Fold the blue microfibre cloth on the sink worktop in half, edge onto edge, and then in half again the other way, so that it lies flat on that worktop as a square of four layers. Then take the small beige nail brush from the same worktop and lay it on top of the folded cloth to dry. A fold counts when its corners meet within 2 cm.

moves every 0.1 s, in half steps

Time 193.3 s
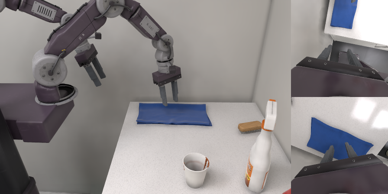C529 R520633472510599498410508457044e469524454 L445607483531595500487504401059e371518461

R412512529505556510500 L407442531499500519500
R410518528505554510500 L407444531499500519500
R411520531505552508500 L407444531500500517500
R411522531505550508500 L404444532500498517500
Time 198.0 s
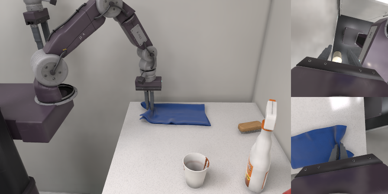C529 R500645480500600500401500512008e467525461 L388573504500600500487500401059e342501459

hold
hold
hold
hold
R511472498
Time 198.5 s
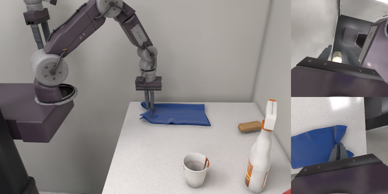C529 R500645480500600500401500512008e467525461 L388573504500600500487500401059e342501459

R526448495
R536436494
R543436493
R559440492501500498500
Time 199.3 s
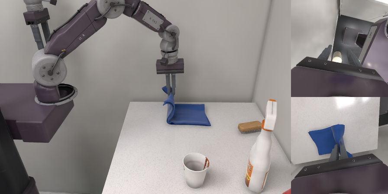C529 R526625477506600502401505512008e470525455 L388573504500600500487500401059e342501459

R583530489504498484500
R576548490504498482500
R569556492504498482500
R560558493504498482500
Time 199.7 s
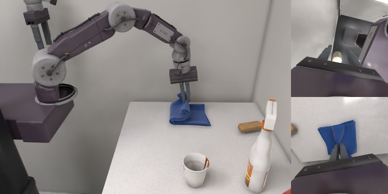C529 R542635475515599505402515511008e478536454 L388573504500600500487500401059e342501459

R552558492504500484500
R541554494503500486500
R534546496502498488518
R525526497
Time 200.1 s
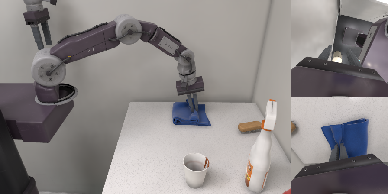C529 R551646474522597507403522510011e483546453 L388573504500600500487500401059e342501459

R522504498501500496540
R523490496501500498527
R525484497501500498522
R525476497
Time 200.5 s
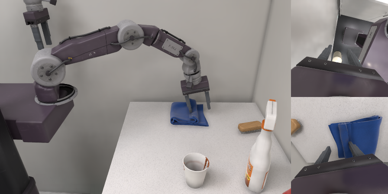C529 R556644473523597507403522510070e484551452 L388573504500600500487500401059e342501459

R520464497
R510442497
R501426498
R494446498
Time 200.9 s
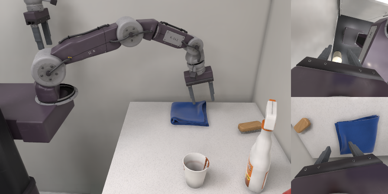C529 R559632473524597507403523510070e484548451 L388573504500600500487500401059e342501459

R494478500
hold
hold
hold
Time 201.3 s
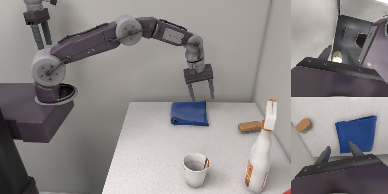C529 R558631473524597507403523510070e483546451 L388573504500600500487500401059e342501459

hold
R522508481494482487500
R551520461488464474503
R558524453483458470500
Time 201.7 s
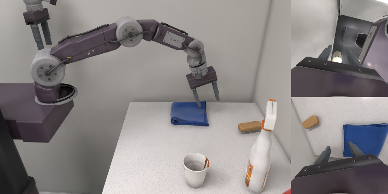C529 R565634468533594506406534493070e484547450 L388573504500600500487500401059e342501459

R556520455482458470500
R552516458480456469497
R548514456477458470500
R543510459475458469500
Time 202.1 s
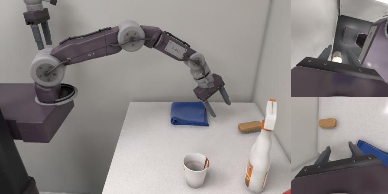C529 R576638459550586506422548460068e486550446 L388573504500600500487500401059e342501459

R538508461473458469496
R535504464473460470500
R533502463472462472500
R530500466470462472500
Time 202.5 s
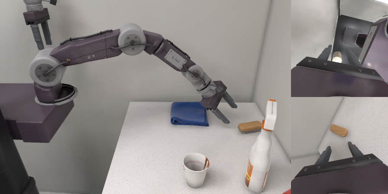C529 R584639451565576506449550430067e487552442 L388573504500600500487500401059e342501459

R525500467468464471500
R519496471468464471500
R517494472467466473503
R514492473467466473500
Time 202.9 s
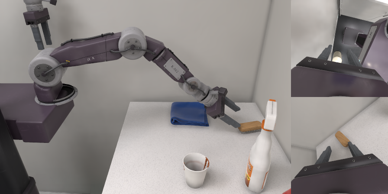C529 R589639445577563509479538410067e488554437 L388573504500600500487500401059e342501459

R511492476466468472500
R505488481466468470495
R503486482466470470500
R497484484464472470500
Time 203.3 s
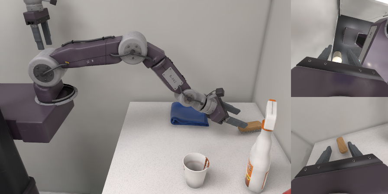C529 R590637441586549513507514401065e488556433 L388573504500600500487500401059e342501459

R495484485466474472500
R495490492479484481500
hold
hold
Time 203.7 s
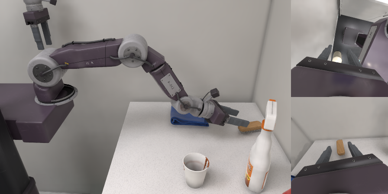C529 R590636440590541516518500402065e489558430 L388573504500600500487500401059e342501459

R500498500500500500500
hold
hold
hold
R507518503
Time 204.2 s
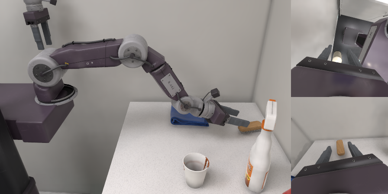C529 R590636440590541516518500402065e489558430 L388573504500600500487500401059e342501459

R519538505
R527544508
R531540508
R531534508
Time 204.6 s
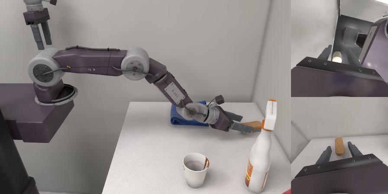C529 R596644441590541516518500402065e489571431 L388573504500600500487500401059e342501459

R529524507
R518510504
hold
hold
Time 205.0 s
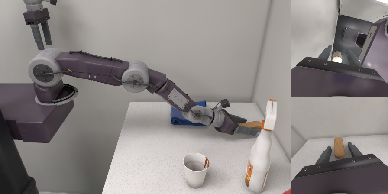C529 R600648442590541516518500402065e489581432 L388573504500600500487500401059e342501459

R496498500500500500495
hold
hold
R498496499500500500495
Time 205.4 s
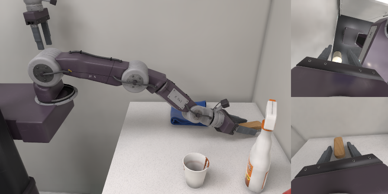C529 R600648442590541516518500402055e489581432 L388573504500600500487500401059e342501459

hold
R496496500500500500495
hold
R497498501501500498495
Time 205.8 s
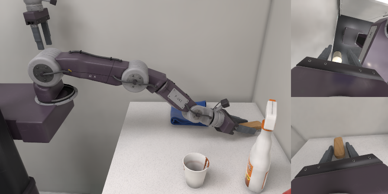C529 R600648442590541516518500402045e489580431 L388573504500600500487500401059e342501459

hold
R497498501500500500495
hold
R496496500500500500495
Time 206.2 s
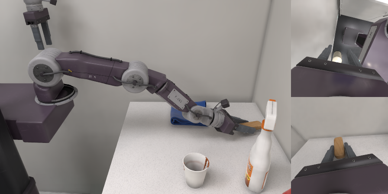C529 R600648442590541516518500402036e488581432 L388573504500600500487500401059e342501459

hold
R496496499500500500495
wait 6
R497496503
hold
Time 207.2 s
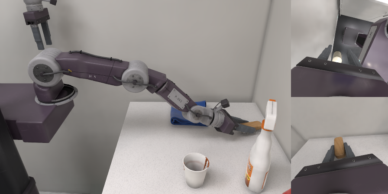C529 R600648442590541516518500402036e489580431 L388573504500600500487500401059e342501459

hold
hold
R487484500
R477472500
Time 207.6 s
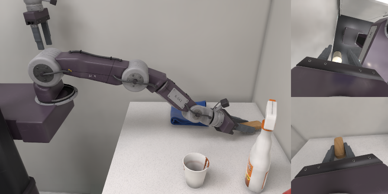C529 R600647442590541516518500402036e489578432 L388573504500600500487500401059e342501459

R470462500
R464456499
R456450496
R454450504
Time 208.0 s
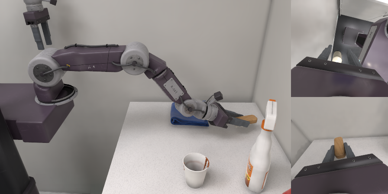C529 R592639441590541516517500402036e489562431 L388573504500600500487500401059e342501459

R462456539507494509500
R471466577514490520500
R472472592515492527500
R463472593514494531500
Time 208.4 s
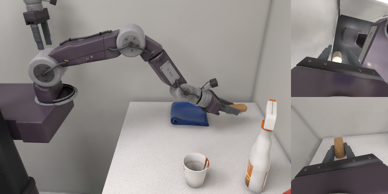C529 R586632454584550523521510403036e487549436 L388573504500600500487500401059e342501459

R452472589511498532500
R440476580506502534500
R429480565499510536500
R421488551495518537500
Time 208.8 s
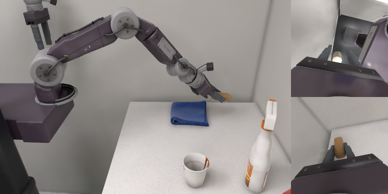C529 R575627471570567524515519403036e481537445 L388573504500600500487500401059e342501459

R431498530492518527500
R454502508492516516500
R467502498491514507500
R469502497492514504500
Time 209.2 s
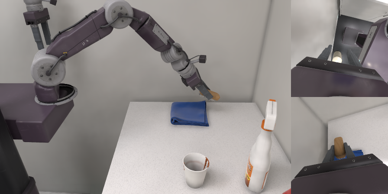C529 R564627474561578512501515401036e476532451 L388573504500600500487500401059e342501459

R471502498492514504500
R463506495490518505500
R449514483480528503500
R440518473474536496500
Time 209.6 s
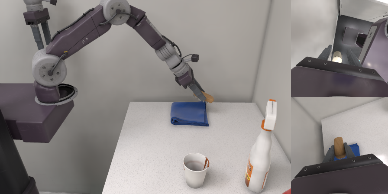C529 R557629473560580497486506401036e473530457 L388573504500600500487500401059e342501459

R445518469470536484500
R454514474470532472500
R464510488476522461500
R469506508483510453500
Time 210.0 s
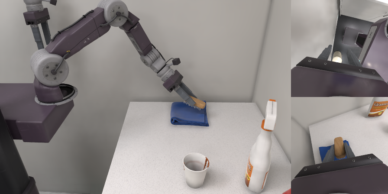C529 R547632468569565468465492407036e470535469 L388573504500600500487500401059e342501459

R474502529493500450500
R478498541500492455500
R486498527502492473500
R493500508
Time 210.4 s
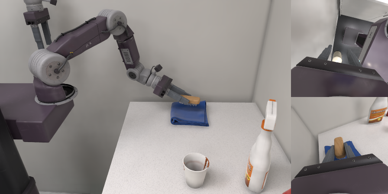C529 R543632475586541469466500406036e467545479 L388573504500600500487500401059e342501459

hold
hold
hold
hold
hold
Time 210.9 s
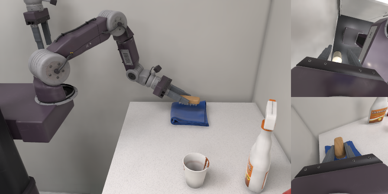C529 R543633475586541469466500406036e467546479 L388573504500600500487500401059e342501459

R499498497
hold
hold
R497496497
hold
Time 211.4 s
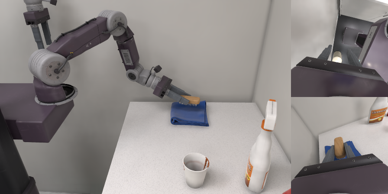C529 R543633474586541469466500406036e467546479 L388573504500600500487500401059e342501459

hold
R498516499
R498540499
R498546499
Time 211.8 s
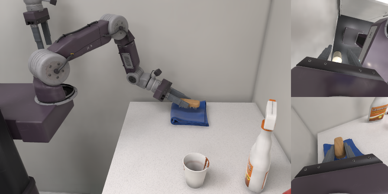C529 R543638474586541469466500406036e468549480 L388573504500600500487500401059e342501459

R498536499
R496522499
R497510497
R497504497
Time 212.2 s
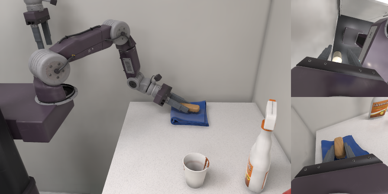C529 R543643474586541469466500406036e469555481 L388573504500600500487500401059e342501459

hold
R498498499
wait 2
R498498499500500500537
hold
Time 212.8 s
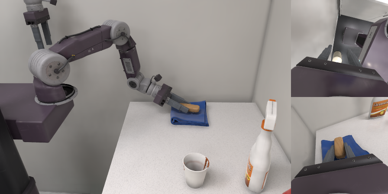C529 R543643475586541469466500406048e469555481 L388573504500600500487500401059e342501459

hold
hold
R496490499
R492470499
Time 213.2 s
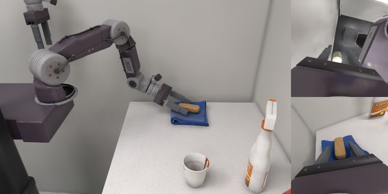C529 R543642475586541469466500406073e469555481 L388573504500600500487500401059e342501459

R484448503
R477432504
R471424508
R464418510
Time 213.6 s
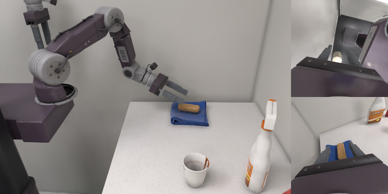C529 R538628476586541470467500406073e464542480 L388573504500600500487500401059e342501459

R464426510
R479456505
R493484502
hold
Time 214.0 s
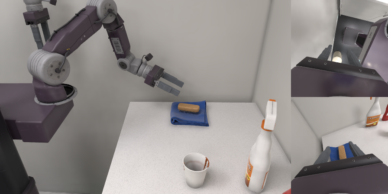C529 R535620478586541469466500406073e459534480 L388573504500600500487500401059e342501460

hold
R533502510504494517480
R566508523508486535460
R579516528511482545460
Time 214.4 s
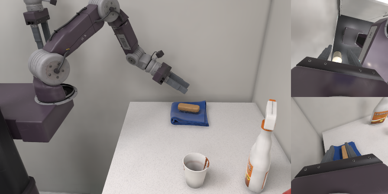C529 R544622481579555475471498404033e462532475 L388573504500600500487500401059e342501459

R577524529513480545475
R572532529512480537500
R566540529509484527477
R547552524507488520500
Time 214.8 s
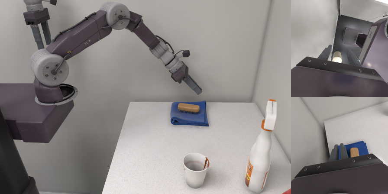C529 R559631486565575487483498402009e471537468 L388573504500600500487500401059e342501459

R530560516507490515500
R514558508505494510500
R504554501
R496550499
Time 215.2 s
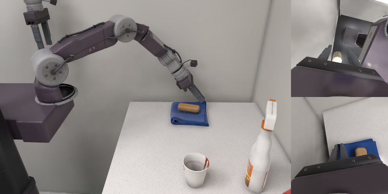C529 R562643488560579491486500401009e477549468 L388573504500600500487500401059e342501459

R496542499
R498524499
R498508499501500498497
hold
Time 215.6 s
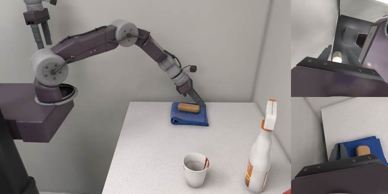C529 R562648488561579491486500401009e478553468 L388573504500600500487500401059e342501459

hold
hold
R497498497500500500507
R497498497
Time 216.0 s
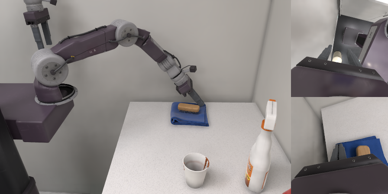C529 R562648488561579492486500401002e478553468 L388573504500600500487500401059e342501459

hold
hold
hold
R498476499
R498452499500500500527
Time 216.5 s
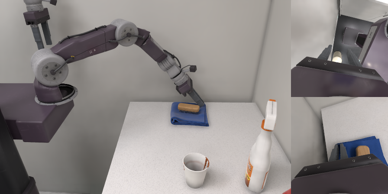C529 R562646488561579491486500401009e478552468 L388573504500600500487500401059e342501459

R498436495
R495432490500500500532
R494426487
R491424484500500500525
